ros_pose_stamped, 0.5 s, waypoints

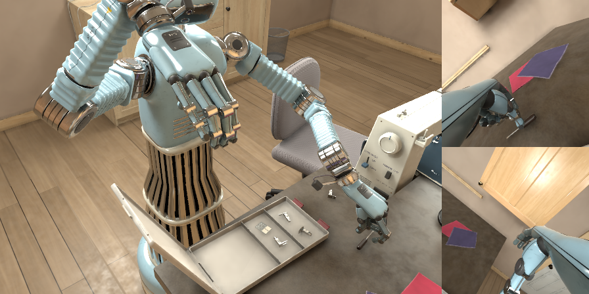R 540 -258 546, 0 0 -100, 100 0 0, 108, tips 16 23 126, 25 155 127, 7 155 127, -11 156 122, -28 156 103. L 683 197 51, 0 0 -100, -99 -12 0, 10, tips 17 -65 127, 16 -112 128, 7 -70 81, -9 -63 72, -20 -61 63. Camera 983 -565 891, -63 49 -60, 61 79 0
right_pose: {position: {x: 0.5405, y: -0.2580, z: 0.5462}, orientation: {x: -0.707, y: -0.707, z: 0.000, w: 0.000}}
right_gripper: {position: 0.1080}
right_thumb: {thumb_x: 0.0161, thumb_y: 0.0228, thumb_z: 0.1263}
right_index: {index_x: 0.0249, index_y: 0.1552, index_z: 0.1273}
right_middle: {middle_x: 0.0065, middle_y: 0.1551, middle_z: 0.1273}
right_ring: {ring_x: -0.0114, ring_y: 0.1558, ring_z: 0.1225}
right_little: {little_x: -0.0280, little_y: 0.1559, little_z: 0.1030}
left_pose: {position: {x: 0.6833, y: 0.1971, z: 0.0507}, orientation: {x: 0.750, y: -0.662, z: -0.001, w: 0.002}}
left_gripper: {position: 0.0096}
left_thumb: {thumb_x: 0.0172, thumb_y: -0.0651, thumb_z: 0.1267}
left_index: {index_x: 0.0162, index_y: -0.1124, index_z: 0.1276}
left_middle: {middle_x: 0.0069, middle_y: -0.0699, middle_z: 0.0813}
left_ring: {ring_x: -0.0093, ring_y: -0.0627, ring_z: 0.0716}
left_little: {little_x: -0.0205, little_y: -0.0606, little_z: 0.0628}

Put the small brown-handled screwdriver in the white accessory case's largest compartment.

right_pose: {position: {x: 0.5402, y: -0.2580, z: 0.5463}, orientation: {x: -0.707, y: -0.707, z: 0.001, w: 0.000}}
left_pose: {position: {x: 0.6840, y: 0.1962, z: 0.0168}, orientation: {x: 0.750, y: -0.662, z: 0.001, w: 0.000}}
left_gripper: {position: 0.0079}
left_thumb: {thumb_x: 0.0162, thumb_y: -0.0661, thumb_z: 0.1264}
left_index: {index_x: 0.0158, index_y: -0.1117, index_z: 0.1278}
left_middle: {middle_x: 0.0075, middle_y: -0.0691, middle_z: 0.0812}
left_ring: {ring_x: -0.0095, ring_y: -0.0627, ring_z: 0.0716}
left_little: {little_x: -0.0196, little_y: -0.0607, little_z: 0.0628}
